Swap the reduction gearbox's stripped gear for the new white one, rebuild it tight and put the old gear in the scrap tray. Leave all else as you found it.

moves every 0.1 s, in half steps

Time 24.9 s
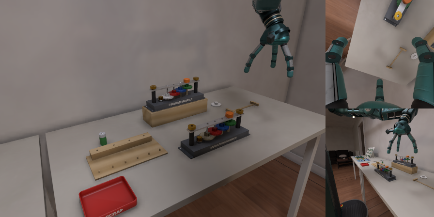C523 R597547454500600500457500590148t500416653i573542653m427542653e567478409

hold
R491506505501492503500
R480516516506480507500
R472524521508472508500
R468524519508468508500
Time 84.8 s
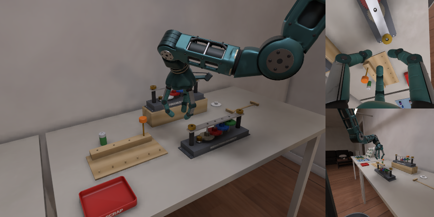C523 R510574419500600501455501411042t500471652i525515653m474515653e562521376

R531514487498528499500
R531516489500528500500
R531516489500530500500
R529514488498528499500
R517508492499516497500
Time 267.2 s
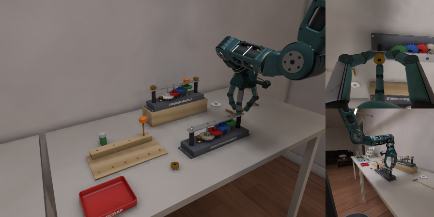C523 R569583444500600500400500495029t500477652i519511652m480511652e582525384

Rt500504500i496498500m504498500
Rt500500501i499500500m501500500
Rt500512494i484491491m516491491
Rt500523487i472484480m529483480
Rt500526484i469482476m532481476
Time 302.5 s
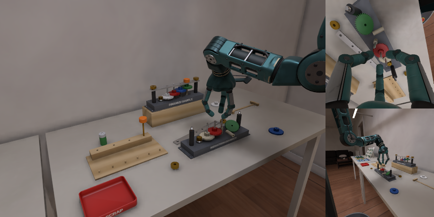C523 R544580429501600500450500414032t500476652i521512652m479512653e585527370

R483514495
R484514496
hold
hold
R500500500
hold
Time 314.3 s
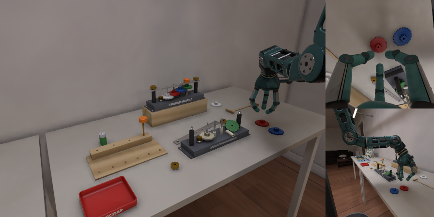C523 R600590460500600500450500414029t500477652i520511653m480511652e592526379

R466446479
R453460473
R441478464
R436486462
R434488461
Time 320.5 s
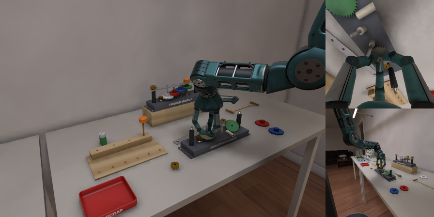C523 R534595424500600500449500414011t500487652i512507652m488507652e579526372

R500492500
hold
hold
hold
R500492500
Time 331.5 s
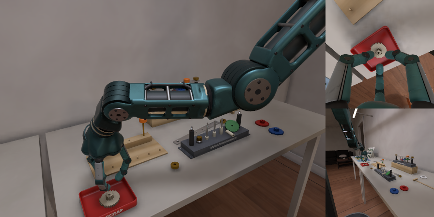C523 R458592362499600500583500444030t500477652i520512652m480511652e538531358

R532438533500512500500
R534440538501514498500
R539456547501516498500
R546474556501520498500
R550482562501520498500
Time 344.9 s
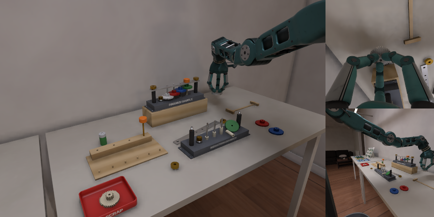C523 R566588519500600500471500404010t500489651i512507651m487507652e575527438

R500466500t500513493i482491489e501466498
R500468500i482491489e501466498
R500468500i482491489e501466498
R500466500i482491489e501466498
R500464500i482491489e501466498
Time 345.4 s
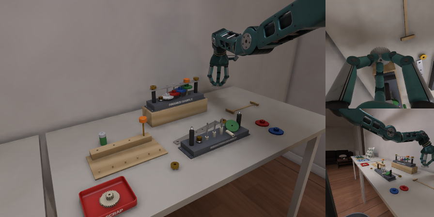C523 R566579519500600500471500404010t500489651i512507651m487507652e575518438

R500468500i481491489e501466498
R500468500i481491489e501468498
R500468500i481491489e501468498
R500468500i481491489e499468497
R500470500i481491489e499468497
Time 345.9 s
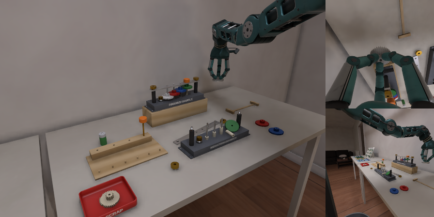C523 R566570519500600500471500404010t500489651i512507651m487507652e575509438

R500468500i481491489e499468497
R500466500i481491489e501468498
R500468500i481491489e501468498
R501470498i481491489e499468497
R500474500i481491489e501464498
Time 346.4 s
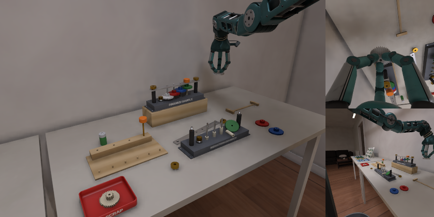C523 R566562519500600500471500404010t500489651i512507651m487507652e575500438

R500486500i481492489e500470500
Ri481492489e500486500
Ri481492489
Ri481492489
Ri481492489
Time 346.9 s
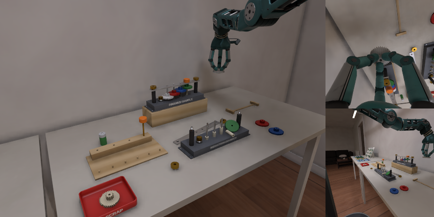C523 R566560519500600500471500404010t500489651i512507651m487507652e575496438

R498498499i481492489
R499498487i481492489
R499500462i481492489
R499504441500502500500i481492489
R497504429500504500500i481492489
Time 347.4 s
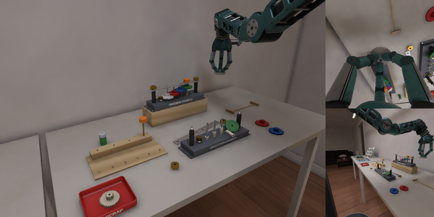C523 R565560510500600501470500405010t500489651i512507651m487507652e576508431

R500504424i481492489
R500506424500502500500i481492489
R497506425498504499500i481492489
R496506427498504499500i481492489
R495506426498504499500t499513493i481492489
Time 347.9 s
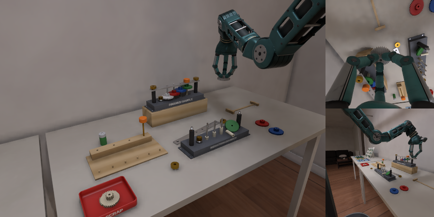C523 R565562490500600501467501405010t500489651i512507651m487507652e577525414

R482510425498504499500t499513493i481492489
R470514427497506501500t499513493i481492489
R461516427497508501500t499513493i481492489
R461516429498508499500t499513493i481492489
R463516428498506499500t499513493i481492489
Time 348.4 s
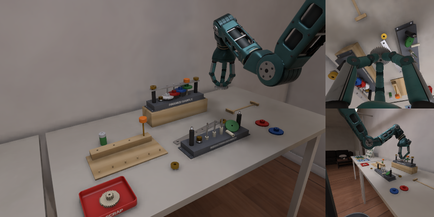C523 R556565470500600501462501408010t500489651i512507651m487507652e576534400

R463516428498506499500t499513493i481492489
R463516428500506500500t499513493i481492489
R463516428500506500500i481492489
R464516426498506499500i481492489
R461516427497506501500i481492489
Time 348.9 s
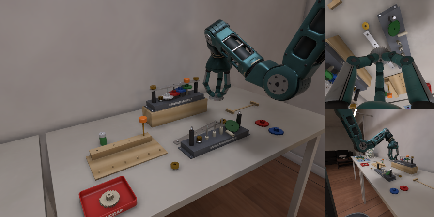C523 R547570450500600501456501410010t500489651i512507651m487507652e575539387

R461516429497506501500i481492489
R464514432500506500500i481492489
R471514440500506500500i481493489
R476516449498506499500i481493489
R478516456i481493489
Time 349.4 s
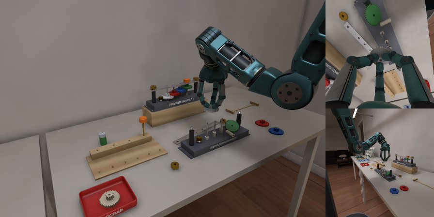C523 R538574433500600501451501413010t500489651i512507651m487507652e576541378

R479516458497504501500i481493489
R479518456499504502500i481493489
R480516459500504500500t499513494i481493489
R489508476t499513493i481493489m520488486
Rt499513493i481493489
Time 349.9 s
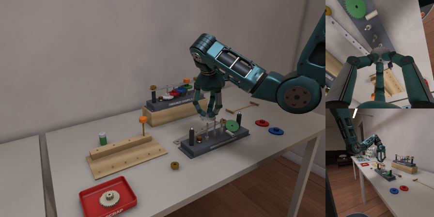C523 R534577424500600501449501414010t500489652i512507651m487507651e576542374

Rt499513493i481493489
Rt499513493i481493489
Rt499513493i481493489m520488487
Rt499513493i481493489
R498502499t499513493i481493489
R499506497t499513493i481493489
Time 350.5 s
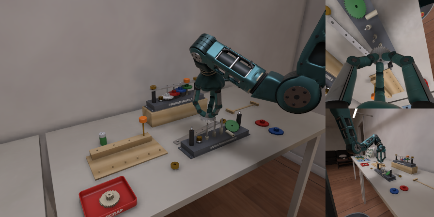C523 R534578424500600500449500414010t500489652i512507651m488507651e576542374

R501510498t499513493i481493489
R501510498t499513493i481493489
R500510500t499513493i481493489
R500510500t499513493i481493489
R500508500t499513493i481493489
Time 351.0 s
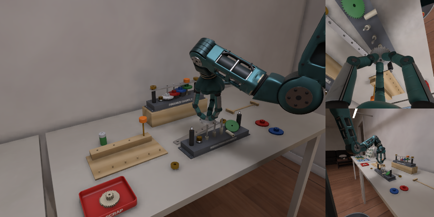C523 R534580424500600500449500414010t500489652i512507651m488507651e577542373

R500506500t499513493i481493489
R501506498t499513493i481493489
R501504498t499513493i481493489
R500504500t499513493i481493489
R500506500t499513493i481493489
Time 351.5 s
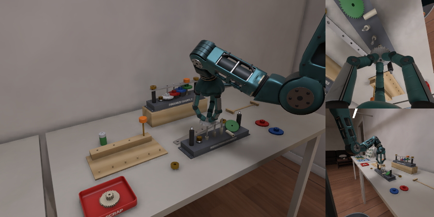C523 R534582424500600500449500414010t500489652i512507651m488507651e578542373

R500506500t499513493i481493489
R500506500t499513493i480493489
R500508500t499513493i480493489
R500510500t499513493i481493489
Rt499513493i480493489m520488487
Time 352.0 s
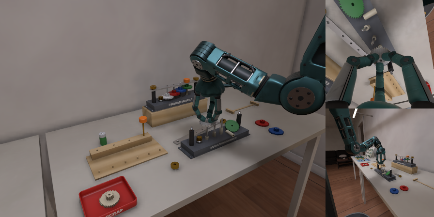C523 R534582424500600501449501414010t500489651i512507651m488507651e578542373

Rt499513493i480493489
Rt499513493i481493489
Rt499513493i481493489
Rt499512493i481493489
R503506499t499512493i481493489
R503502499t499513493i481494489
R502496501t499513493i481494489
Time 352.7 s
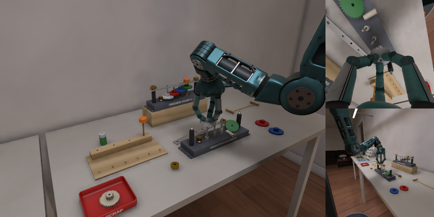C523 R534582424500600501449500414010t500489651i512507651m488507651e578542373

R500494500t499513493i481494489
R500492500t499513493i481494489
Rt499513493i481494489
Rt499513493i481494489
Rt499513493i481494489
Rt499513493i481494489
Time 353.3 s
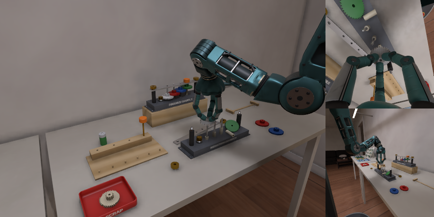C523 R534581424500600500449500414010t500489651i512507651m488507651e578542373

R499502502t499513493i481494489
R498504504t499513493i481494489
R498504504t499513493i481494489
Rt499513493i481494489
Rt499513493i481494489
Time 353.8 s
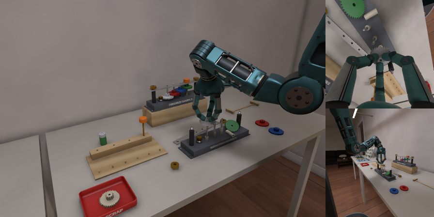C523 R534582424500600500449500414010t500489651i512507651m488507651e577542373

Rt499513494i481494490
Rt499513494i481494490
R501502498t499513494i481494490
Rt499513493i481494489
R501504498t499513493i481494489
